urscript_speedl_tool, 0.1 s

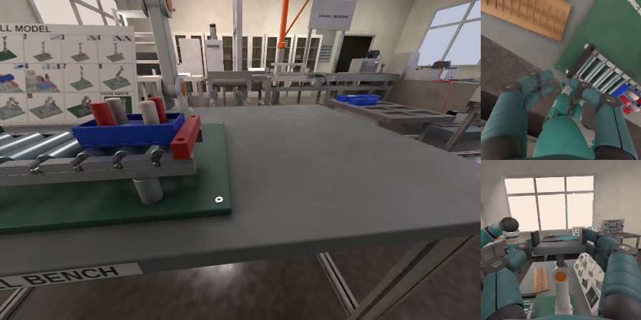R -142 -257 383, -97 -25 -4, -4 0 100, 71, tips 0 -47 146, 12 41 147, -12 41 147. L -390 -53 135, 0 100 0, 80 0 60, 24, tips 0 21 145, 12 -20 147, -12 -20 146. Base. Head 3 30. Camera 139, 0 50 87, 100 0 0

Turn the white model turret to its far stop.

speedl(in_tool([0.002, -0.069, -0.007, 0.27, -0.01, -0.18]), a=5) # right
rq_move(143) # right
set_thumb([0.000, 0.000, 0.000]) # right
set_index([0.000, 0.000, 0.000]) # right
set_middle([0.000, 0.000, 0.000]) # right
speedl(in_tool([0.000, 0.000, 0.000, 0.00, 0.00, 0.00]), a=5) # left
rq_move(206) # left
set_thumb([0.000, 0.000, 0.000]) # left
set_index([0.000, 0.000, 0.000]) # left
set_middle([0.000, 0.000, 0.000]) # left
set_base([0.000, 0.000, 0.00])
set_head([0.00, 0.00])
